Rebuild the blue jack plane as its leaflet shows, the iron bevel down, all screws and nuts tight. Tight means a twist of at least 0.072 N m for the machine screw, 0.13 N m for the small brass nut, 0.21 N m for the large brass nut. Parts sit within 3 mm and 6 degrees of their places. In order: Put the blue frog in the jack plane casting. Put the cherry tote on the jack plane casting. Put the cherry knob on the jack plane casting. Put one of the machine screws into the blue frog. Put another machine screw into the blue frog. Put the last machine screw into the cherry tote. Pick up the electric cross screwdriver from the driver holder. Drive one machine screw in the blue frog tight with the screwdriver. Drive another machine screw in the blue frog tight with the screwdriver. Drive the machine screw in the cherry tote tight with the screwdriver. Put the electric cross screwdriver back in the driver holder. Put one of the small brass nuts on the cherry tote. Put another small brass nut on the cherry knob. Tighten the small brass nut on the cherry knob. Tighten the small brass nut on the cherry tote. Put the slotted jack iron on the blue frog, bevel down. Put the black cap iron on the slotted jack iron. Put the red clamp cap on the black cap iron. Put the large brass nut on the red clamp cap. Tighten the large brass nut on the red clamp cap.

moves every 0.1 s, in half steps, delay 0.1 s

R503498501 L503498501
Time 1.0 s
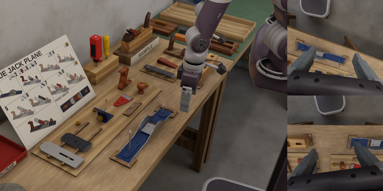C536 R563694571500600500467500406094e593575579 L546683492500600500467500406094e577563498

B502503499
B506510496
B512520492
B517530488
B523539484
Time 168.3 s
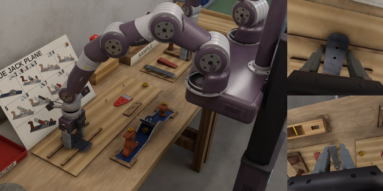C536 R556708610500600500450500414028e563582604 L446743501500600500550500587064e487629494

L503498501
hold
L503498501
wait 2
L502498499500500500460
L502498499500500500460
L502498499500500500460
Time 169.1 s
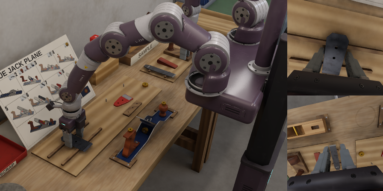C536 R556708610500600500450500414028e563582604 L446743501500600500550500587050e487629494

L503498501500500500490
L503498501500500500490
L502498499500500500490
L502496499
L502486499
L503474501500504500500
L512462505501516497500
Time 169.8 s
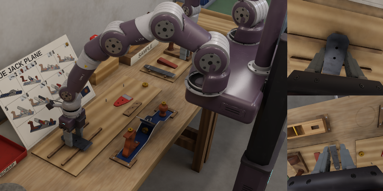C536 R556708610500600500450500414028e563582604 L446741501500600500550500587051e487628494

L523452508499534494500
L537446513500556491500
L552448519501576486500
L558448522502588483500
L561448523504594482500
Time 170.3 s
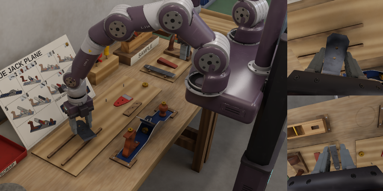C536 R556708610500600500450500414028e563582604 L455729505507600498585495553051e490616496

L563450522507596480500
L563454522509594479500
L563462522510594478500
L564472519512594477500
L562484520514594476500
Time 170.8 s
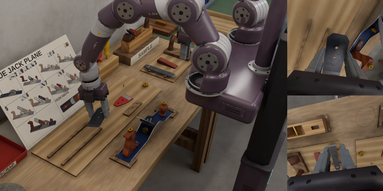C536 R556708610500600500450500414028e563582604 L471717511521598493592478467051e496604502

L562492520515594478500
L562496520517592477500
L562496520517592474500
L561496518515592473500
L558498518512594477500
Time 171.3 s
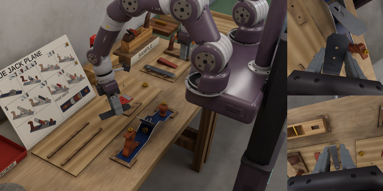C536 R556708610500600500450500414028e563582604 L487716516531593483528474407051e500602509

L556498517505594481500
L553498516501594486500
L547504515498594488500
Re498500501 L545510514493594488500e556514553
L545516514488592486500
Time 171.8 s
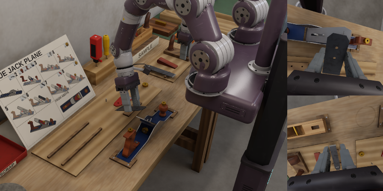C536 R556708610500600500450500414028e563582604 L501716521520589459441478422051e510602522

L545518514485592486500
L546522515484590484500
L546522515480590481500
L541522516476588482500
L538522515474584483500
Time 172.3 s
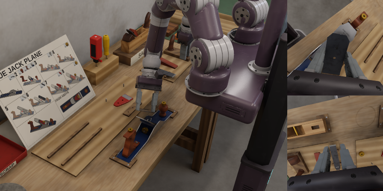C536 R556708611500600500450500414028e562582604 L513722525488579440401485500051e528610538

L530522508476570486500
L519524501481552488500
L506522494489532493500
L499516489495514496500
L499508489499504498500
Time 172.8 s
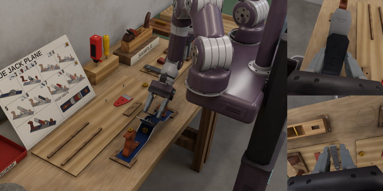C536 R556708611500600500450500414028e562582604 L518728527465571439413500550051e542620546

hold
hold
L502498499
hold
hold
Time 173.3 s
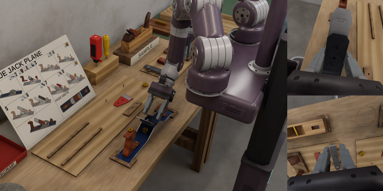C536 R556708611500600500450500414028e562582604 L518729526464571439414500550051e542621546

L500500496
hold
L500498496
hold
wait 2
L500502496
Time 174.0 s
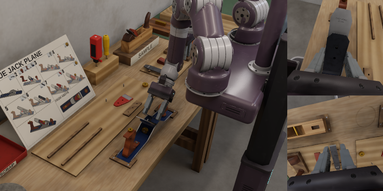C536 R556708611500600500450500414028e562582604 L518729526464571439414500550051e542621546

L496506493
L495508491
L497506490
L499504489501500502500
hold
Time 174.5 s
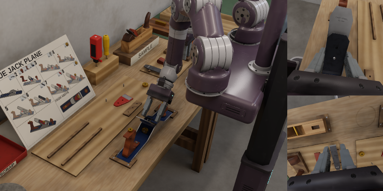C536 R556709611500600500450500414028e562582604 L517731525465571439414500550051e541623546

hold
L498502492
L495508487498500501500
L495508487
L496506489
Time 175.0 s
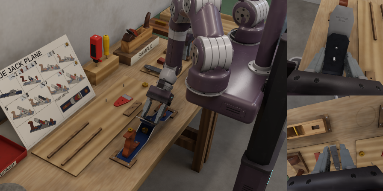C536 R556708611500600500450500414028e562582604 L516733523464571439414499550051e541624545

hold
hold
L499500494498502501514
L499500494498500501509
L499500494500500500500
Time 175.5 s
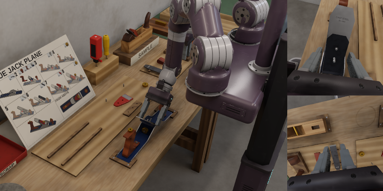C536 R556708611500600500450500414028e562582604 L516733522464570438414500550065e540625545

hold
hold
L502500499
L502498499
L505492504
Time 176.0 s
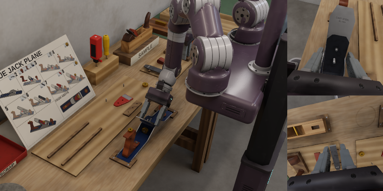C536 R556708611500600500450500414028e562582604 L516733522464570438414500550060e540625545

L506486510
L506480522503500498500
L501478534509502495500
L484486553516504488500
L463496569526504481500
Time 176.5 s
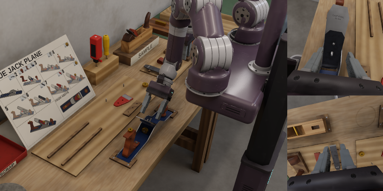C536 R556708611500600500450500414028e562582604 L516729529465574442414500552060e541620546

L443508583534506474500
L431516590541510470500
L427518594545512470500
L429516593546512472500
L432516587542510474500
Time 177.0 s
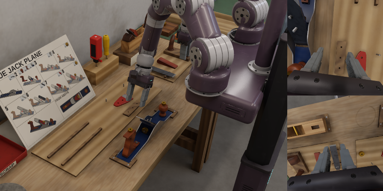C536 R556708611500600500450500414028e562582604 L500733553485595473419504559060e525615542

L440518576540508477500
L457518554531506485500
L475516533520504491500
L490510515
L499504503504502500500
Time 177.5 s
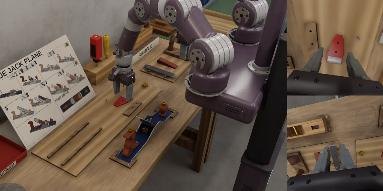C536 R556708611500600500450500414028e563582604 L488737569500600499423501564060e511621540

hold
hold
L500514496500498500505
L498530497500496500500
L498534497500496500497
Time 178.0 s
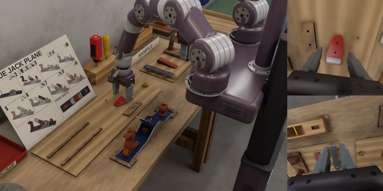C536 R556708611500600500450500414028e562582604 L488740569500600500423500564065e511623539

L499526498
L502514496
hold
L502500496
hold
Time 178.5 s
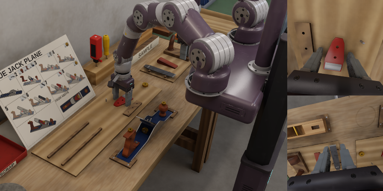C536 R556708611500600500450500414028e562582604 L487745569500600500422500563062e510628540

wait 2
L501500497500500500460
L501500497500500500460
L501500497500500500460
L502500496500500500490
L501500497500500500490
L501500497500500500490
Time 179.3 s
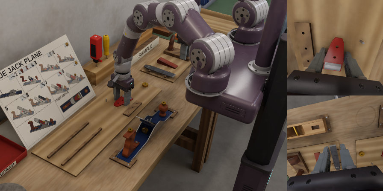C536 R556708611500600500450500414028e562582604 L487745569500600500422500563049e510628540

L501494497
L503486498
L508472491497500502500
L519462477490498506500
L537460456479496512500
L556462433467494519500
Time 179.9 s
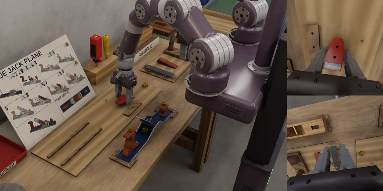C536 R556708611500600500450500414028e563582604 L490739566497600495421501562049e512623540

L570466417459490525500
L576470406455490530500
L578472403453490531500
L576472404455490530500
L567476411460492527500
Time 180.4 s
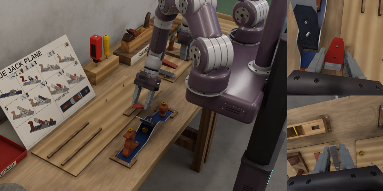C536 R556708611500600500450500414028e562582604 L509731542474587458416502554049e530616544

L551486423467494523500
L533496440477494516500
L514504460488496507500
L503508477495498503500
L501504490498500501500
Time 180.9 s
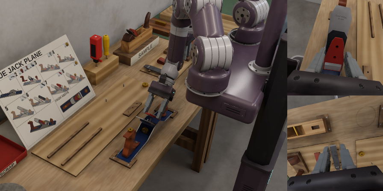C536 R556708611500600500450500414028e562582604 L518730527465571439413500550049e542621547

hold
hold
L501498497
hold
L498500497503500498500
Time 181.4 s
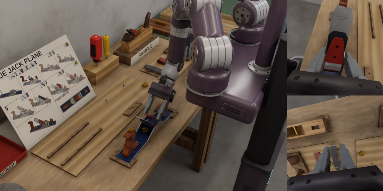C536 R556708611500600500450500414028e562582604 L518730526465571439414500550049e542622547

L500502496505500497500
L499504494503500498500
L498506492503500498500
L498506492
L499504494
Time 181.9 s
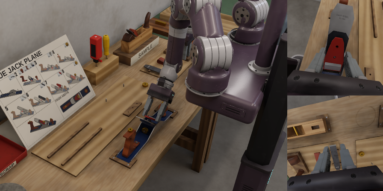C536 R556708611500600500450500414028e562582604 L518732525466573441414501550049e541621546

L500502496
hold
hold
Re493500508 L499500494
L498504492
